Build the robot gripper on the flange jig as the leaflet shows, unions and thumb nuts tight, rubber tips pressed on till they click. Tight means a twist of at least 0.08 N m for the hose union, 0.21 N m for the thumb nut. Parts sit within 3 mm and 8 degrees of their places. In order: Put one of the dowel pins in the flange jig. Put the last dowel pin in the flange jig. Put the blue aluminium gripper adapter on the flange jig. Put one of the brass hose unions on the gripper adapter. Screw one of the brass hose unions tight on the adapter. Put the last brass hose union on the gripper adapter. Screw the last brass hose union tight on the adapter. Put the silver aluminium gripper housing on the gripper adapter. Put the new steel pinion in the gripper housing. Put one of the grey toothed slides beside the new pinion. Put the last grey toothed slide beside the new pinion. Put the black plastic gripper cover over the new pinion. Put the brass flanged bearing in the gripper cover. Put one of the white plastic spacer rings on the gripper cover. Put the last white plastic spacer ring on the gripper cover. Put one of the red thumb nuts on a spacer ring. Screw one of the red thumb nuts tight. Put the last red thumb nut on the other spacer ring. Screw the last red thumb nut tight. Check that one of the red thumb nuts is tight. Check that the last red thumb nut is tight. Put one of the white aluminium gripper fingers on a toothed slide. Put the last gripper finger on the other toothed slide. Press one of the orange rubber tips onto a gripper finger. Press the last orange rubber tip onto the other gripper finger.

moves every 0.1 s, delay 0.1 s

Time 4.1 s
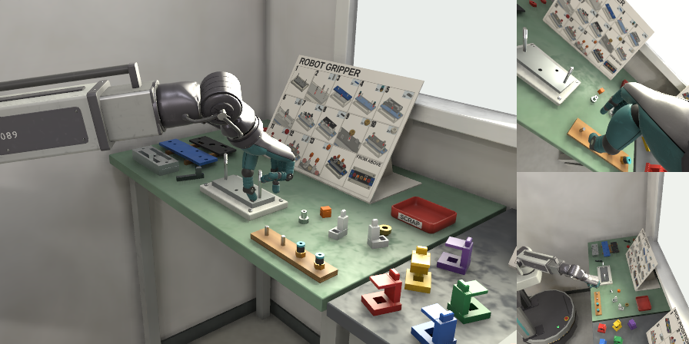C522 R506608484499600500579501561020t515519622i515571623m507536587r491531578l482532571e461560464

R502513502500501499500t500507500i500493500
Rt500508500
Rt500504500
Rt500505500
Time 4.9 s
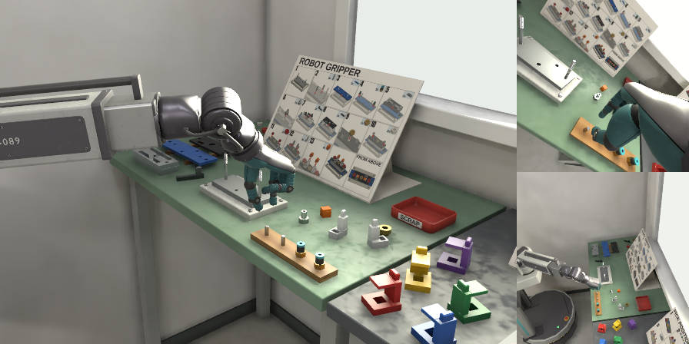C522 R506612484500600500580500560005t515529622i516563622m506536586r491531578l482532570e461564464

R501523498
R501524499m500500501
R501520500
R501515500
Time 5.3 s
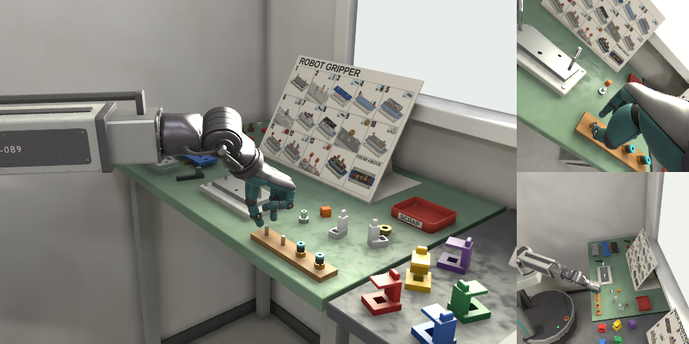C522 R506622483500600500580500560004t515531622i516564623m506536587r491531578l482532570e461572463

R501509500
R500505501
R500501501
hold
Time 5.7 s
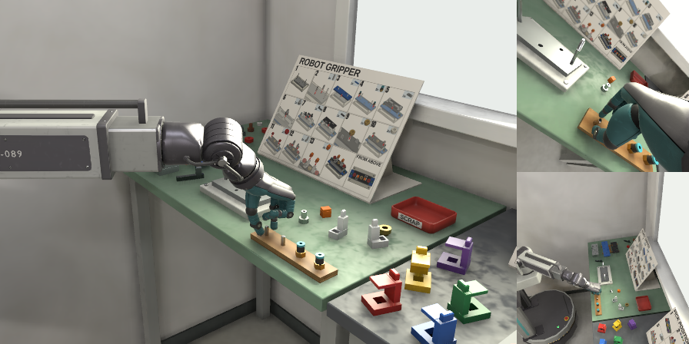C522 R506624483500600500580500560005t515531622i516564623m506536587r491531578l482532570e461574463

hold
hold
hold
R501500502
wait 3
Rt500504500i501497500
Rt500505500i501495499
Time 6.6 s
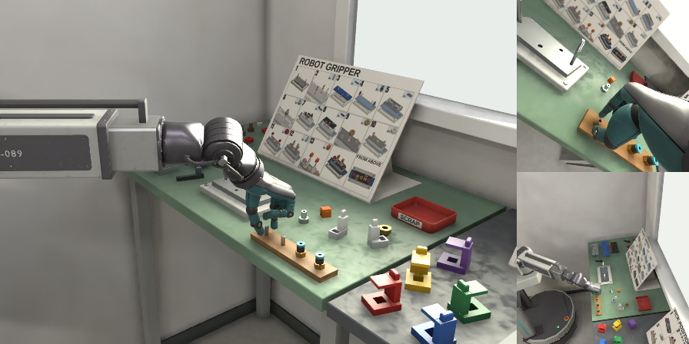C522 R506624483500600500580500560003t515532622i516564622m506536587r491531578l482532570e461574463

Rt500505500
Rt500505500i500497500
R500500501t499504500i499504501
Rt499504500i499503501
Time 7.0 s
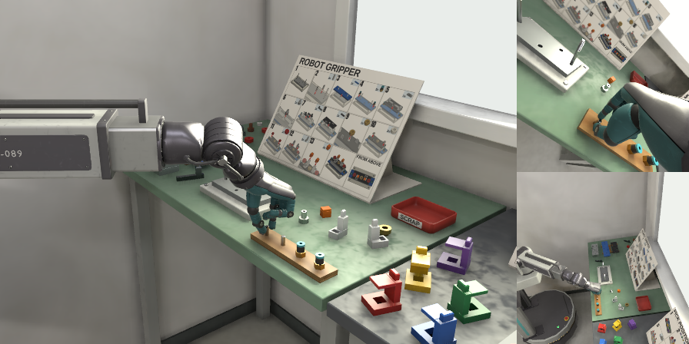C522 R506624483500600500580500560000t515537622i516559622m506536587r491531578l482532570e461574463

Rt500505500i500499500
Rt500505499i501496499
Rt500505499i501495499
Rt500504498i500498500
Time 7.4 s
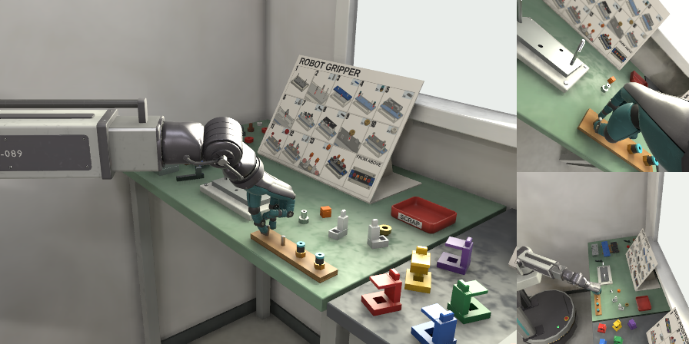C522 R506624483500600500580500560000t515539623i516560622m506537588r491531578l482532570e461574463

Rt501509496i501495499m501499497r500500498l501500499
Rt501513494i501490497m501498496r500499496l502499496
Rt501513495i501489497m500498496r500499496
Rm500498496r500499496l502499496
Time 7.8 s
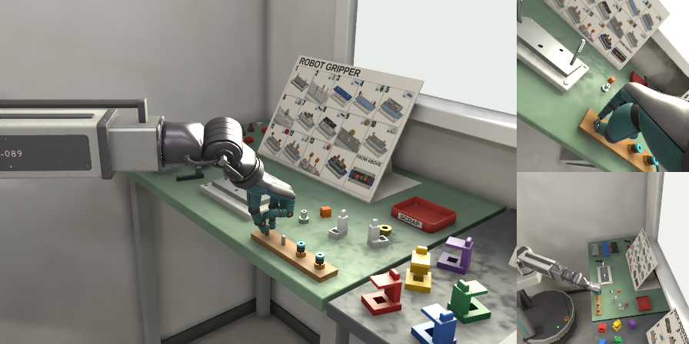C522 R506624483500600500580500560000t516541622i516559622m506536586r491531576l482531568e461574463

Rt501513495i502489497m500498496r500499496l501499496
Rt501514495m500498496r500499496l501499496
Rt501515494i502488496m500498496r500499496l501500496
R500497500m500498496r500499496l501500497
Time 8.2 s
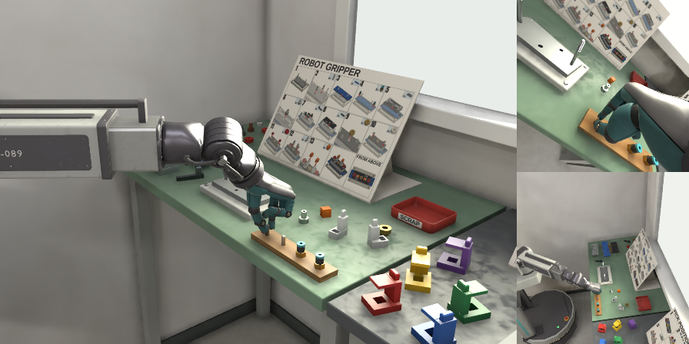C522 R506624483500600500580500560000t515541622i517558622m506536584r492529571l483530562e461574463

R499492500m501498496r500499496l501500497
R499488500m501498496r500499496
R499485500m501498496r500500496l500501498
R499487500
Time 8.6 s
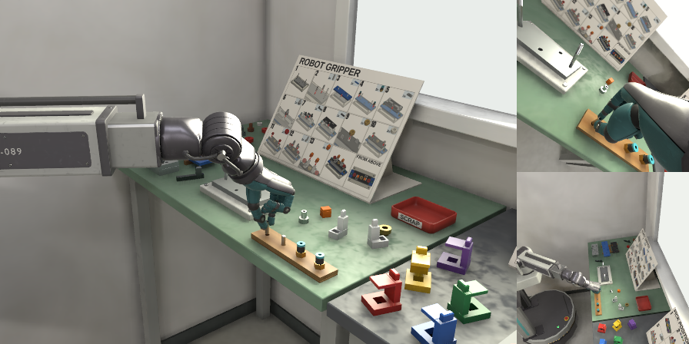C522 R506620483500600500580500560000t516541622i516558621m506535582r492528567l484530558e461570463

R499494501
Rm500499496r500500497
hold
hold
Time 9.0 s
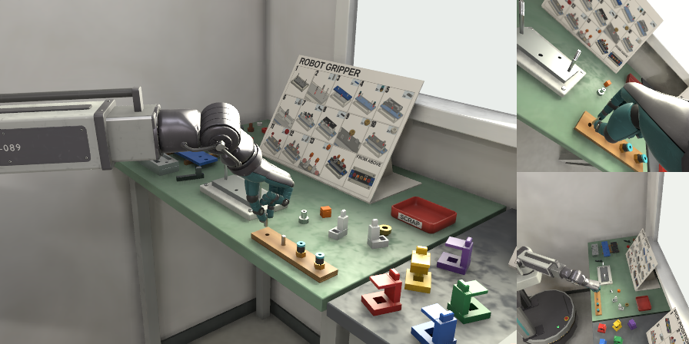C522 R505618483500600500580500560000t516541622i516558621m506535581r492529565l483531557e461569463

R499490506501500501500m500499496l501500500
R496482513
R492481525m500499496
R487486536501500501500m500499496
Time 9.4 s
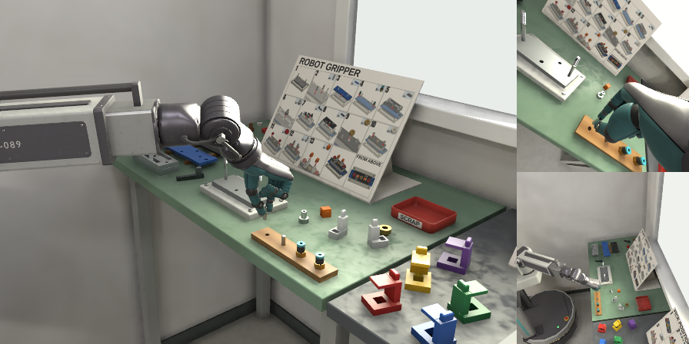C522 R504612489499600501580500560000t515541622i516558621m506534577r492528564l483531556e459564467

R484490545
R482495550502500501500m501499496
R483498551502500501500m501499496
R484499550502500502500
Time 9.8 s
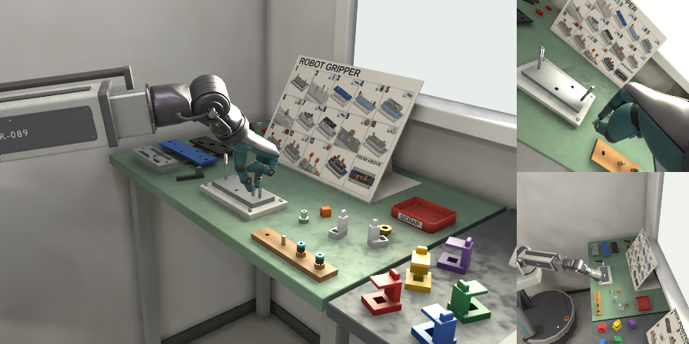C522 R496609509498600503580500560000t515541622i516558621m507533573r492528564l483531556e453562483

R486501545t502514494m500499497
R487504539502500501500
R490509531
R494514522
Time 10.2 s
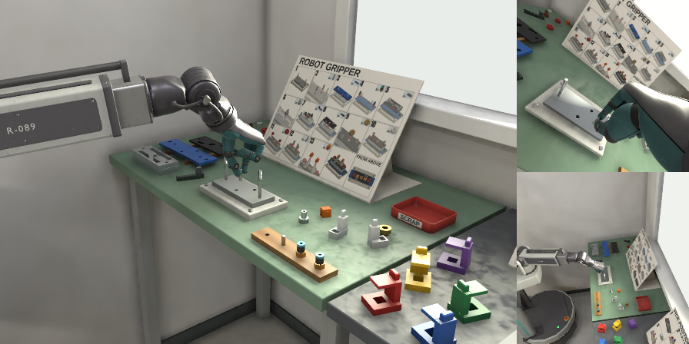C522 R491610524496600504580500560000t515541622i516558621m507533571r492528564l483531556e449563496

R498516512
R500515505501500500500
R500510501
hold
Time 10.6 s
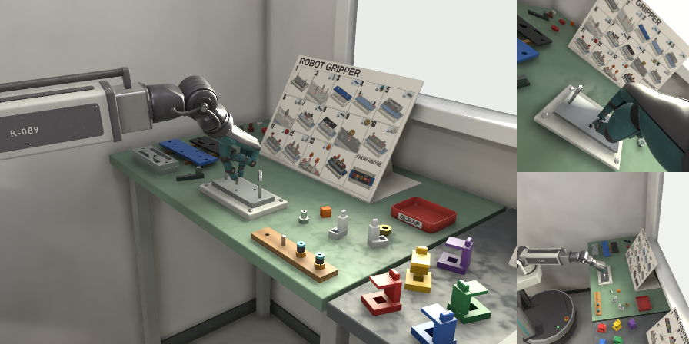C522 R490617529496600505580500560000t515541622i516558621m507533571r492528564l483531556e449568498

hold
R500502499
R499504498
R500504499
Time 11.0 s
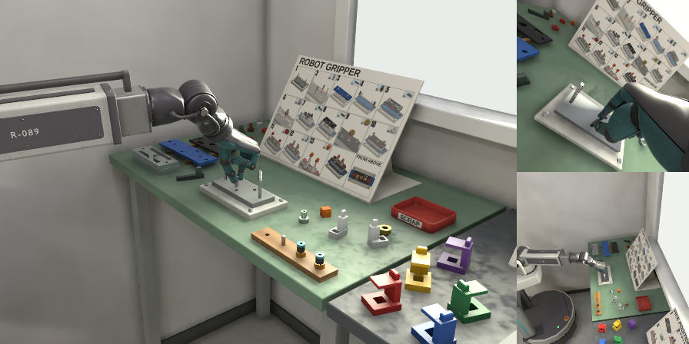C522 R490617529496600505580500560000t515541622i516558621m507533571r492528564l483531556e448569497

R500503500
R500502501
R500502501
R501502501
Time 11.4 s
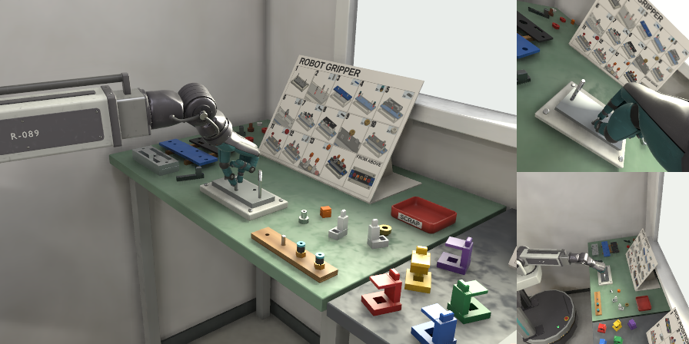C522 R490618528496600505580500560000t515541622i516558621m507533571r492528564l483531556e448570497

R501502501
hold
hold
hold
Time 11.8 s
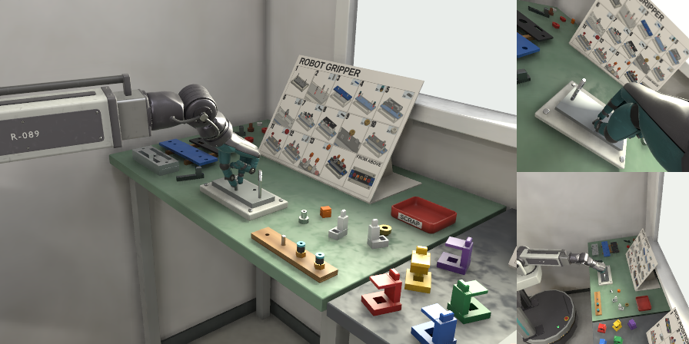C522 R490619528496600505580500560000t515541622i516558621m507533571r492528564l483531556e449570497

R500504500
R500508500
hold
R501502501
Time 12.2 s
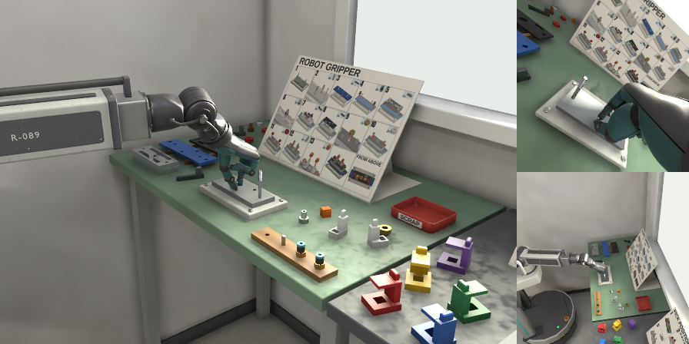C522 R490621528496600505580500560000t515541622i516558621m507533571r492528564l483531556e448572497

hold
hold
Rt502511496i501491498
Rt501504499i501497499r500500499
Rt500499500i500500499m500500501r500500501
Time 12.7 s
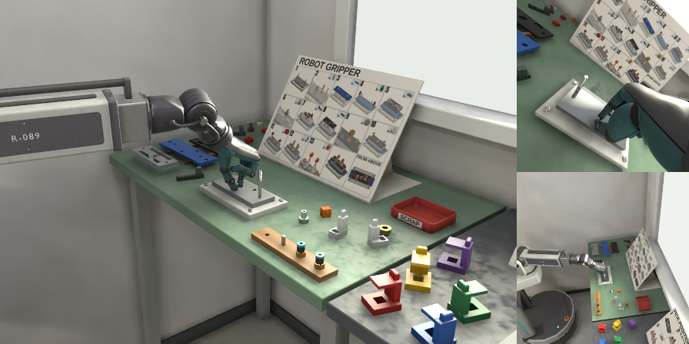C522 R490621528496600505580500560000t515541622i516559622m507533571r492528564l483531556e449572497

Ri500501500m500500501r499500500
Rt500499499m500500499r500500499
Ri500501500m500500499r500500499
R500499500t500498500i500501500
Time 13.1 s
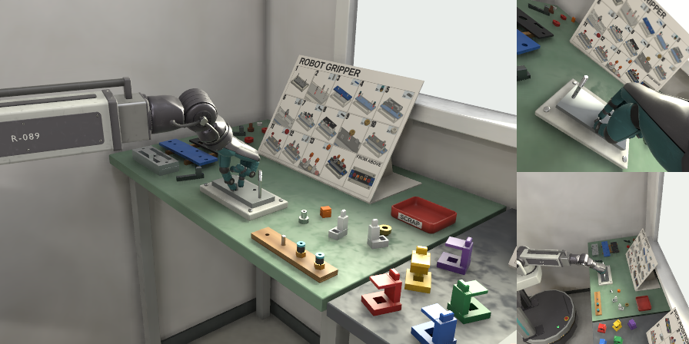C522 R490621528496600505580500560000t515539622i516561622m507533571r492528565l483531557e449572497

R500494500t500499500
R501488501t500497500i500503500m500500503r500500503l500500502
R501484501t500494500i499505501m500501510r499501506l499500509
R500483501499499500500t500493500i499505501m500501506l499500506
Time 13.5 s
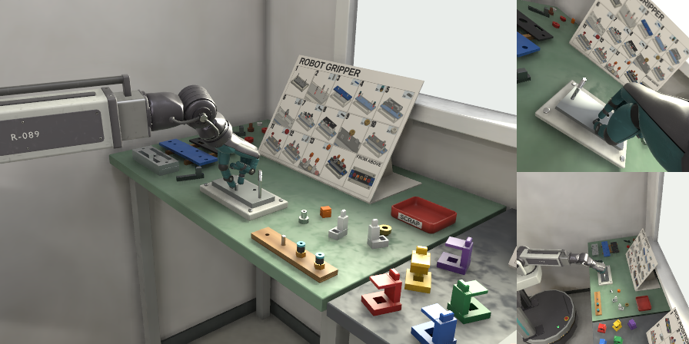C522 R490618528496600505580500560000t515537622i516563622m507533573r492528567l483531558e449568497

R500489500m499500507l500500506
R500496500500500500500m499501506r500501503l500501506
Rr500501503
Ri500499500m500501503r500501503l500502505
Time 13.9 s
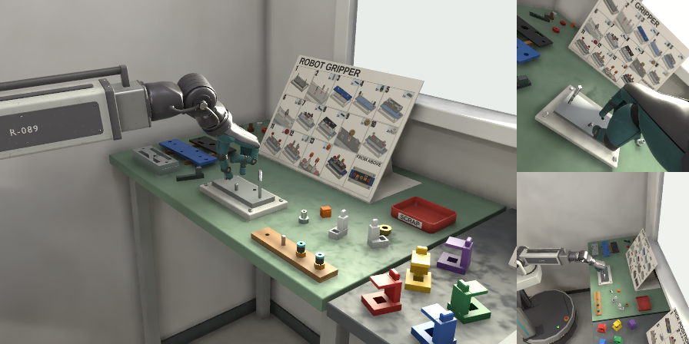C522 R490614528497600505580500560004t515531622i515567623m506534583r492530574l482531567e448566497

R501499500i500498500m500501503r500501503l500501502
R502489498m500501502r500501503l500501502
R505479492m500501502l500501502
R511475479499500499500m500502501
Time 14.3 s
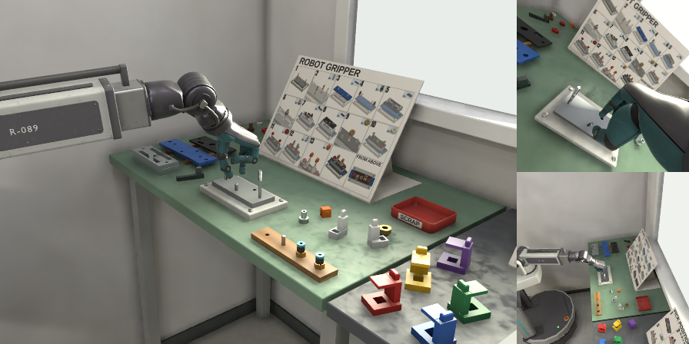C522 R490610527497600505580500560004t515531622i515565623m506535586r492531577l482532569e449562496

R518478465
R523486453499500499500
R525493446498500499500
R526497443
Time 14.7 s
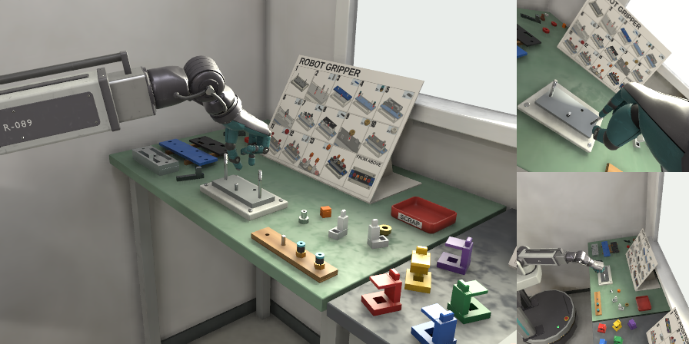C522 R499602508498600503580499560005t515531622i515565623m506537586r492532578l481533570e456556481

R527499442498500499500
R525502446498500499500
R522505451498500499500
R518510459
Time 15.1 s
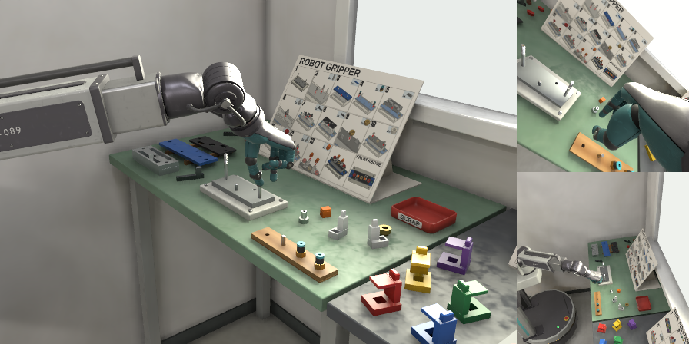C522 R508603486499600502580499560005t515531622i515565623m506537586r492532578l481533570e465557463

R514515467498500499500
R509520479
R504521491
R501513498
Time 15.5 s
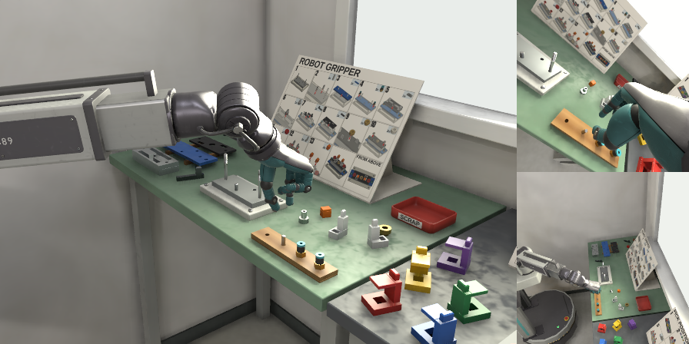C522 R513609474500600501580500561005t515531622i515565623m506537586r492532578l481533570e469563455

hold
R500500501
hold
R501502501
R501511502499501500500
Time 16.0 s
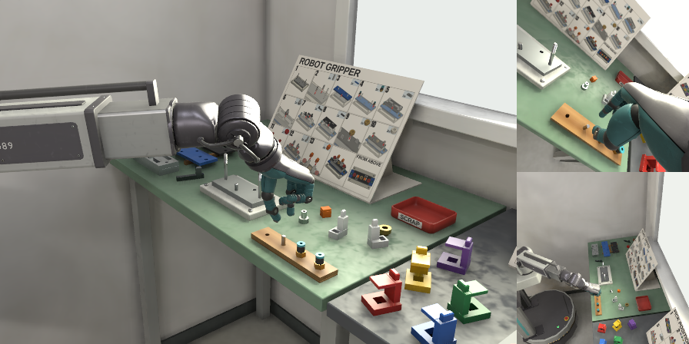C522 R513612473500600500580500560005t515531622i515565623m506537586r492532578l481533570e469564454

R500520502
R500523502
R501521501
R501518501
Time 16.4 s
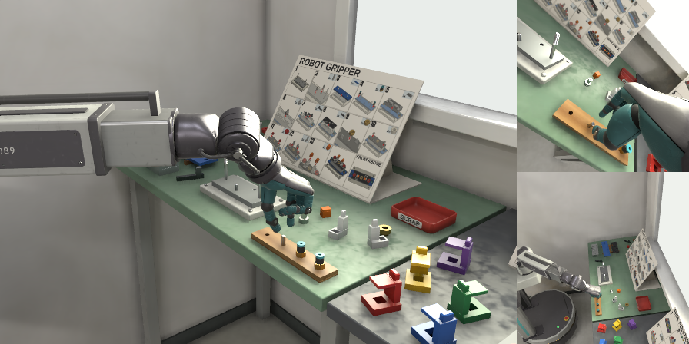C522 R514621473500600500580500560005t515531622i515565623m506537586r492532578l481533570e469571455

R500513501
R500507501
hold
hold
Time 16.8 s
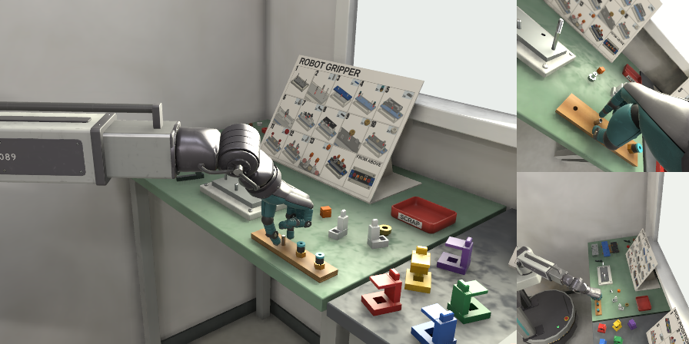C522 R514624473500600500580500560005t515531622i515565623m506537586r492532578l481533570e469574455

hold
Rt500503500i500497499
Rt500504500i500495499
Rt500504500i500499500
Rt500504500i500503500
Rt500503500i500502500
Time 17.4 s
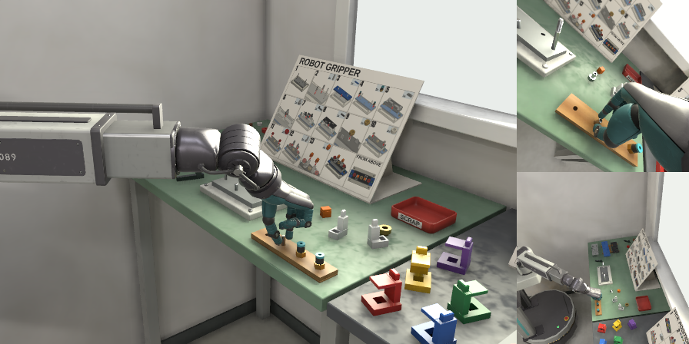C522 R514624473500600500580500560000t515535622i516563622m506537586r492532578l481533570e469574455

Rt500503500i500497499
Rt500504500i500499500
Ri500503500
Rt500503500i500503500
